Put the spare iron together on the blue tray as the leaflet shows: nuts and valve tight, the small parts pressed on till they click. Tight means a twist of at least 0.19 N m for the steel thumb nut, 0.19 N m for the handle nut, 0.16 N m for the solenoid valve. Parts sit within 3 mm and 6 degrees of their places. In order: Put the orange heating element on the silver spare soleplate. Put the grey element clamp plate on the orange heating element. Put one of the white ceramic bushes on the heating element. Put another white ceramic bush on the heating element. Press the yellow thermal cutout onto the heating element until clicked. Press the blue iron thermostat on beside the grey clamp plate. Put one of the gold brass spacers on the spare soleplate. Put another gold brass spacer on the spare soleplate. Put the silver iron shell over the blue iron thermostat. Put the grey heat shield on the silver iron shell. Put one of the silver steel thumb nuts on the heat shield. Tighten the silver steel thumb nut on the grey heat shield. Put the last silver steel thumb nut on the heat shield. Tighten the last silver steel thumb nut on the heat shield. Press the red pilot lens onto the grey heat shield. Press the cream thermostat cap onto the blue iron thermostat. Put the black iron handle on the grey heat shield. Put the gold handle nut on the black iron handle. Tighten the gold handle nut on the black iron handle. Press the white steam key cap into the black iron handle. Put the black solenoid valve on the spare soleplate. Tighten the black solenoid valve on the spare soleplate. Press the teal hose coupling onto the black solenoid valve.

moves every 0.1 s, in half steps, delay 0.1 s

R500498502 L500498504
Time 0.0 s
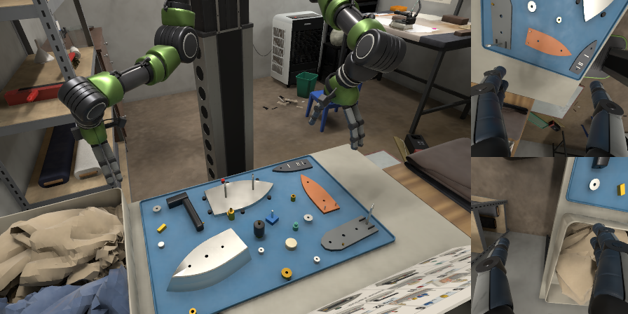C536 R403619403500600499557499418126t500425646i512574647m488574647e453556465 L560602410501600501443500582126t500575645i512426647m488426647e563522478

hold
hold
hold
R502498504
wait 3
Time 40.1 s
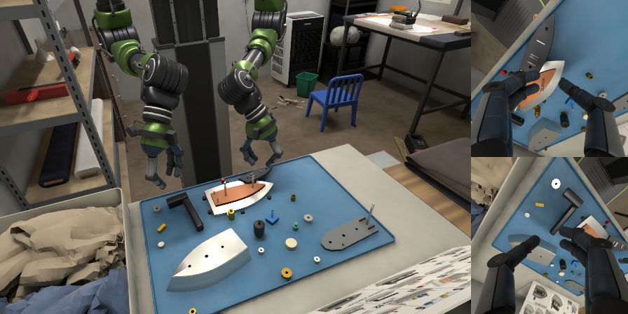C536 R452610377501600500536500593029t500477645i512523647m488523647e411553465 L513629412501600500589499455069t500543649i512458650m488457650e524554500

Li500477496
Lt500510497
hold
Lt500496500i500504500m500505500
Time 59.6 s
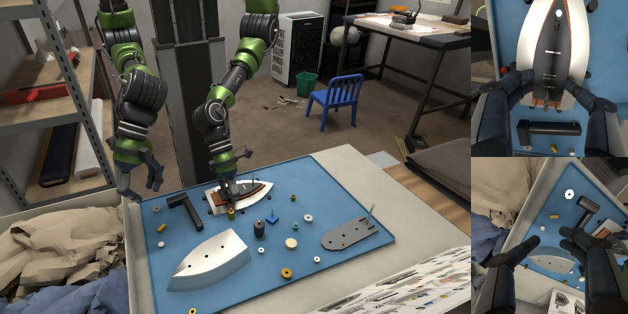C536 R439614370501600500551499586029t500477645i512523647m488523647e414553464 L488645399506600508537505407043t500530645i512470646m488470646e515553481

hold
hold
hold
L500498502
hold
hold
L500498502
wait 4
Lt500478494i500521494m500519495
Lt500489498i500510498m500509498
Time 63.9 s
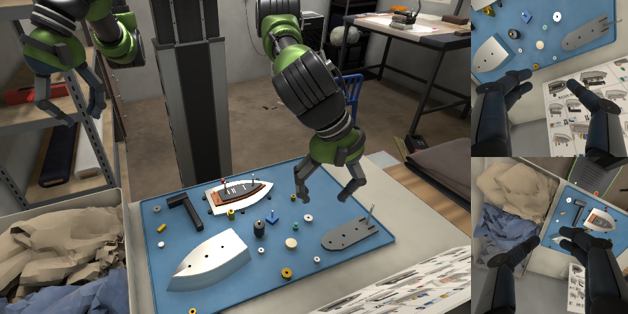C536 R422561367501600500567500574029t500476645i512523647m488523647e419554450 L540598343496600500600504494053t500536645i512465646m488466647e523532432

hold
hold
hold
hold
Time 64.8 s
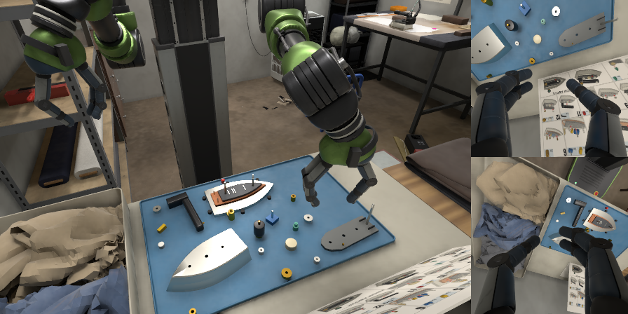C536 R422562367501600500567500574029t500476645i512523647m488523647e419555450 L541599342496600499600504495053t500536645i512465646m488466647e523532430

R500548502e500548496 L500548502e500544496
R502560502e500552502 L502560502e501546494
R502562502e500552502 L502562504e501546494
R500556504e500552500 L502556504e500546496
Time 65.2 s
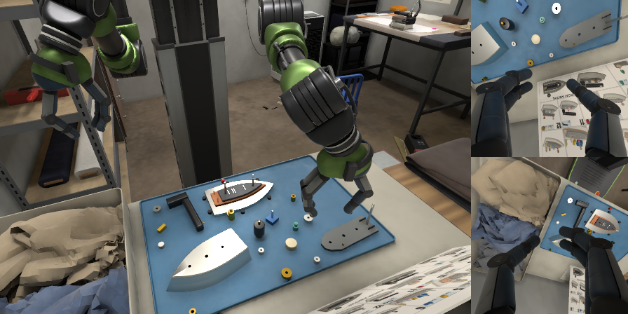C536 R422571367501600500567500574029t500476645i512523647m488523647e419564451 L541608342496600499600504495053t500536645i512465646m488466647e523540430

R500550504e500550498 L500550504e500546496
R500546504e500550496 L500546504e500546496
R500548502e500550496 L500548504e500546496
R500550502e500550496 L500548502e500546496
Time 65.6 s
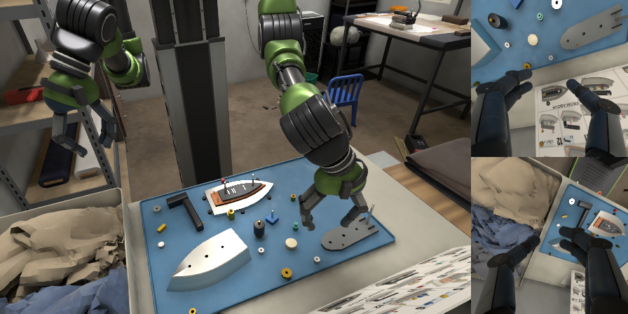C536 R422581367501600500567500574029t500476645i512523647m488523647e419573451 L541618342496600499600504495053t500536645i512465646m488466647e523549430

R500548502e501550494 L500548502e500546496
R502548502e501550494 L500548502e500546496
R502548502e501550494 L502548504e500546496
R502548502e500550496 L502548504e500546496
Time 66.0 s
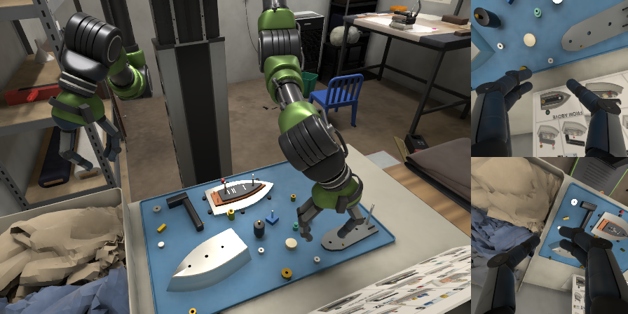C536 R422589367501600500567500574029t500476645i512523647m488523647e419582451 L541626342496600499600504495053t500536645i512465646m488466647e523557430

R500546504e500550496 L502546504e500546496
R500546504e500550496 L500546502e500546496
R500546504e501550494 L500546502e500546496
R500548502e501550494 L500548502e500546496
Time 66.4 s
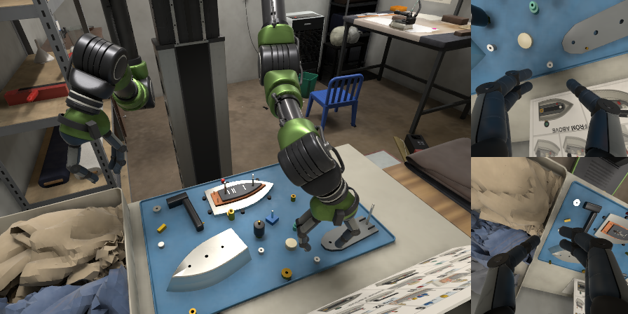C536 R422599367501600500567500574029t500476645i512523647m488523647e419590451 L541635342496600499600504495053t500536645i512465646m488466647e523566430

R500546502e501550494 L500546502e500546496
R502540502e503550490 L500540502e500548498
R502530502e503542488 L500528502e500542498
hold
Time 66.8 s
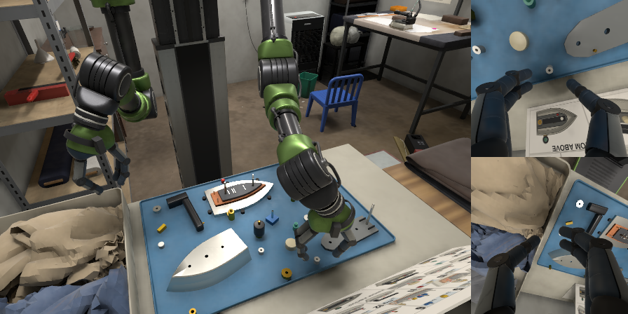C536 R422606367501600500567500574029t500476645i512523647m488523647e419599450 L541642342496600499600504495053t500536645i512465646m488466647e523575430

L502504502
hold
hold
L500500504500498500500
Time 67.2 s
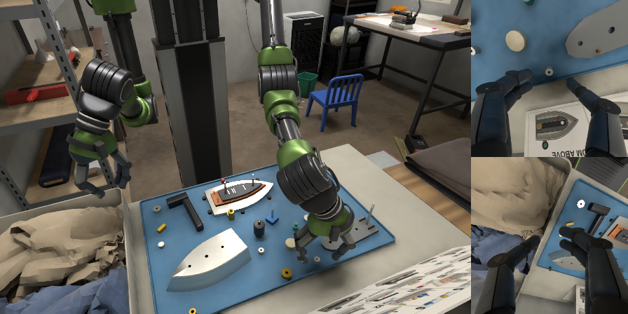C536 R422607367501600500567500574029t500476645i512523647m488523647e419600450 L541643342496600499600504495053t500536645i512465646m488466647e523576430

hold
Lt500497500i500503500m500503500
L500502502t500489500i500511500m500512500
L500504504t500488500i500512500
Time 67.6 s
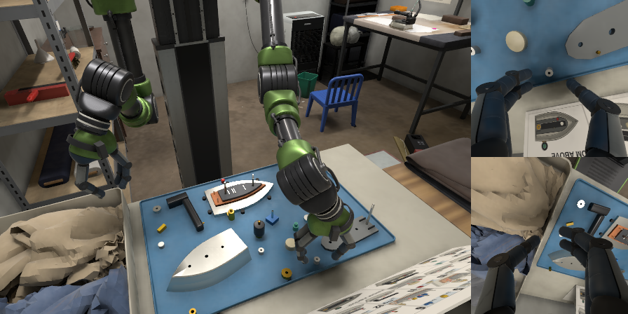C536 R422607367501600500567500574029t500476645i512523647m488523647e419600450 L541644342496600499600504496047t500533645i512468646m488469647e523576430

L500510504t500489500i500512500m500512500
L500516504t500489500i500511500m500511500
L500520502t500495499i500503499m500504499
L500522500t500499500i500501500m500502500
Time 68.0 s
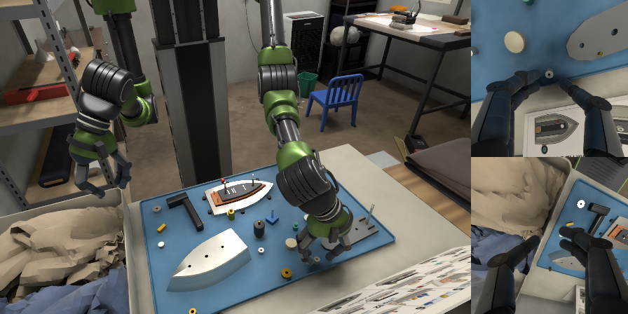C536 R422607367501600500567500574029t500476645i512523647m488523647e419600450 L541646343496600499600504496020t500519645i512481646m488482647e523576430

L500518500t500497499i500502499m500503499
L498514500500500500500t500488496i500510498m500510497
Lt500497501i500503501m500503501
L500502502t500499500i500501500m500501500
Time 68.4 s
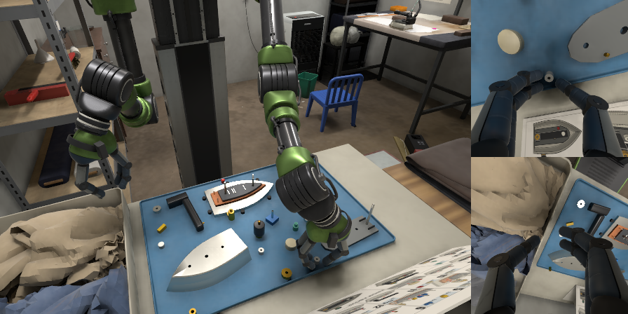C536 R422607367501600500567500574029t500476645i512523647m488523647e419600450 L541649342496600499600504496008t500512643i512486645m488488645e523575428

Lt500495499i500504499m500505499
Lt500502501i500500501m500498500
Li500499501
Lt500505502i500497501m500498501
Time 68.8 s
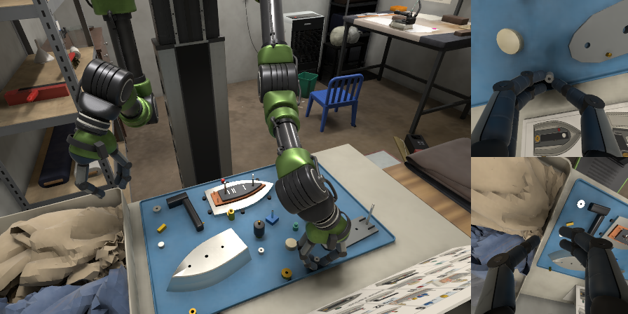C536 R422607367501600500567500574029t500476645i512523647m488523647e419600450 L541649342496600499600504496009t500513644i512486646m488488645e523575428

Lt500502501i500498500m500503501
Li500499500m500503501
Lm500504500
Lm500505500
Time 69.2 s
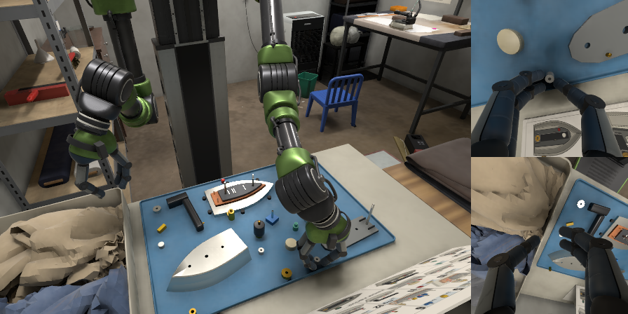C536 R422607367501600500567500574029t500476645i512523647m488523647e419600450 L541649342496600499600504496012t500515645i512484646m488488647e523575428

Lm500505500
Lm500505500
Lt500499500m500501500
Lt500495499i500504499m500503498
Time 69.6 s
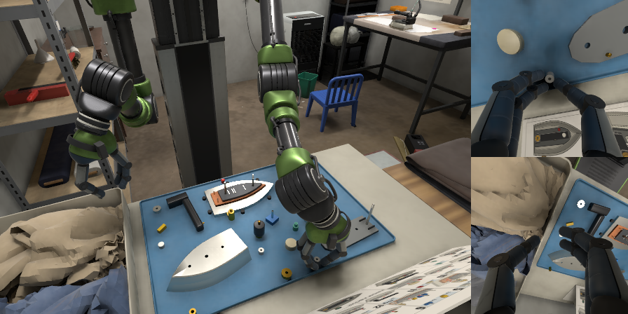C536 R422607367501600500567500574029t500476645i512523647m488523647e419600450 L541649342496600499600504496010t500515645i512484646m488492647e523575428

Lt500491497i500507498m500506497
hold
Lt500497499i500504499m500504499
Lt500498499i500505499m500504499
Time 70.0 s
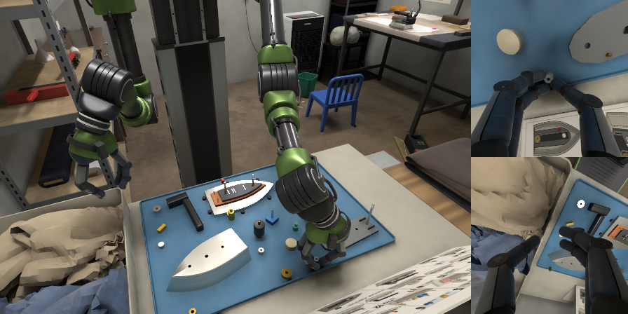C536 R422607367501600500567500574029t500476645i512523647m488523647e419600450 L541649342496600499600504496002t500510644i512486646m488495646e523575428

Lt500497499i500506498
Lt500495498i500507497m500504498
Li500508497m500505498
Lt500494497
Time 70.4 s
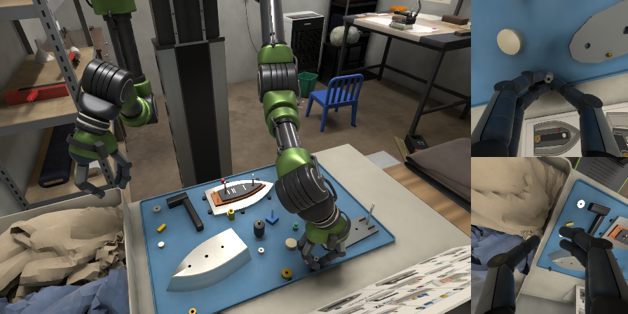C536 R422607367501600500567500574029t500476645i512523647m488523647e419600450 L541649342496600499600504496001t500510644i512487646m488496645e523575428

Li500508497m500505498
hold
Lt500495498i500509497
hold
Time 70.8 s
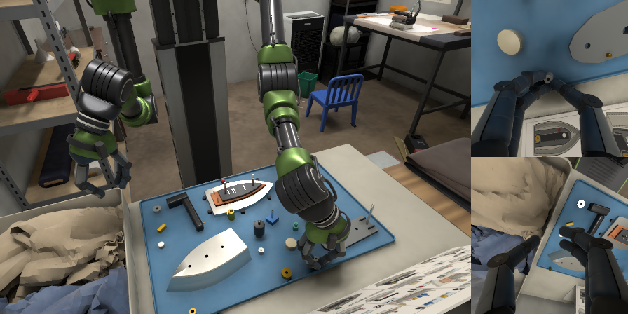C536 R422607367501600500567500574029t500476645i512523647m488523647e419600450 L541649342496600499600504496000t500509643i512486646m488497645e523575428

Lm500503499
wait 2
L502482502
L500462504
L486434517500510500500
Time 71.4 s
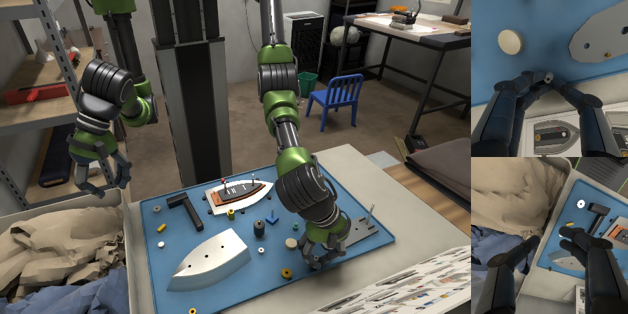C536 R422607367501600500567500574029t500476645i512523647m488523647e419600450 L541645342496600499600504496000t500509643i512486646m488498645e523576429

L469420533502520500500t500497499i500508497
L443426557502530500500t500498500
L421444573502534500500t500497499m500502499
L406466586502536500500t500495498i500509497
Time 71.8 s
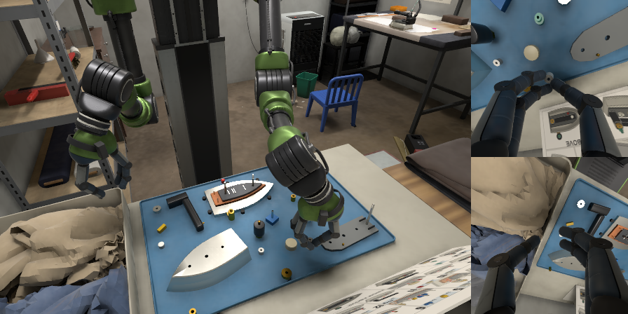C536 R422607367501600500567500574029t500476645i512523647m488523647e419600450 L530634352496600500598504478000t500510644i512487646m488499644e520584440

L401478591504536500500t500494498m500503499
L401484591504536500500t500493498
L401484589504536500500
L398482587502536500500i500510497
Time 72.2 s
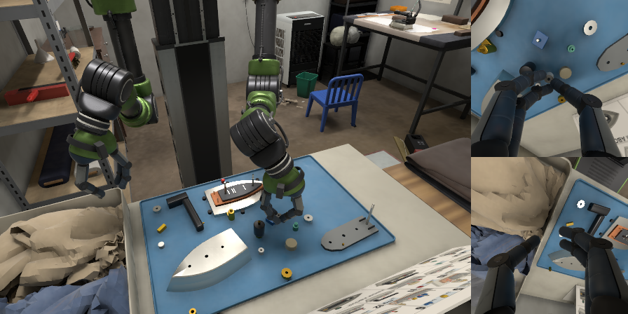C536 R422607367501600500567500574029t500476645i512523647m488523647e419600450 L513631367497600503591504458000t500509644i512487646m488500644e515592455

L394480587502536500500i500510496m500503498
L393480589502536502500
L397480589504536502500
L401480589504536502500
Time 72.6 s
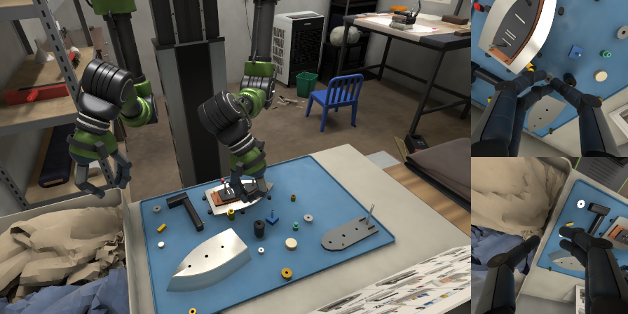C536 R422607367501600500567500574029t500476645i512523647m488523647e419600450 L494627382497600504579505439000t500509644i512487646m488500644e512596466

L404486587504536500500
L406506586502536500500
L412530578502536500500
L437554556502530502500
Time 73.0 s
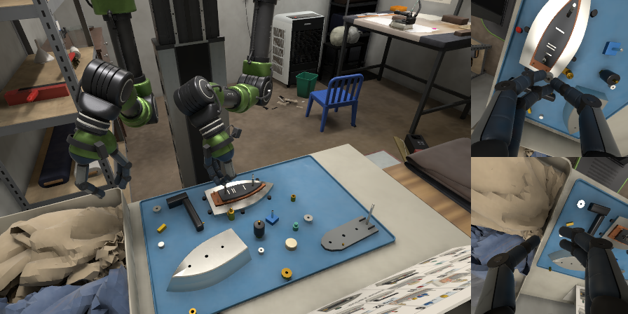C536 R422607367501600500567500574029t500476645i512523647m488523647e419600450 L477629396499600506564505423000t500509644i512487646m488500644e511598475

L465570533502524502500
L487560513502514502500
L497542506
L500518502m500502500
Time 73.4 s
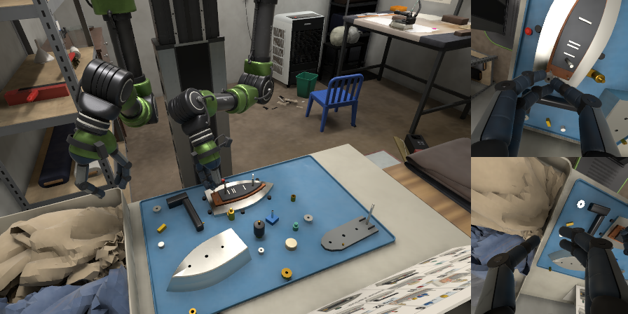C536 R422607367501600500567500574029t500476645i512523647m488523647e419600450 L474638398499600507557506418000t500509644i512487646m488500644e513599479

Lt500497499i500507498m500500501
Lt500499500i500506498m500498501
hold
Lm500499500
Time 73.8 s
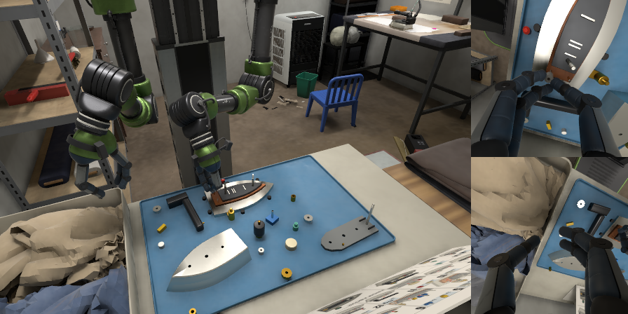C536 R422607367501600500567500574029t500476645i512523647m488523647e419600450 L474639398498600507557506418001t500511645i512487646m488498645e513599480

hold
hold
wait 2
L504502502498500504500
L506504503497500506500
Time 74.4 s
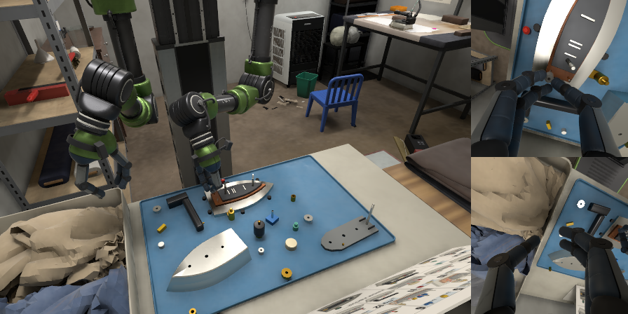C536 R422607367501600500567500574029t500476645i512523647m488523647e419600450 L475639398497600506557506418001t500511645i512487646m488498645e513599480

L506504503
L504504502
L502506502
L502508502
